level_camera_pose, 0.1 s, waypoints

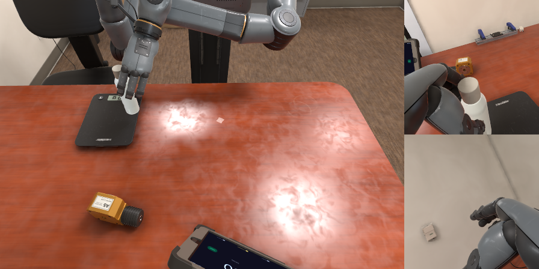R -338 79 473, 29 26 -92, -83 -40 -38, 96, tips 17 -13 122, 29 106 124, 6 107 125, -18 107 121. L -203 397 462, -43 90 -2, -4 0 100, 31, tips 16 -23 123, 26 -71 125, 6 -69 124, -14 -64 121. Camera 557, -1 80 60, 100 1 0
R416520368529526408417460462096t500500500i500500500m500500500r500500500 L449599366457590498496500600031t500500500i500500500m500500500r500500500

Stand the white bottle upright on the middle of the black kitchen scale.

R415520368529526408417460462096 L433603366457590501505501600016t503482496i499513497m500505499
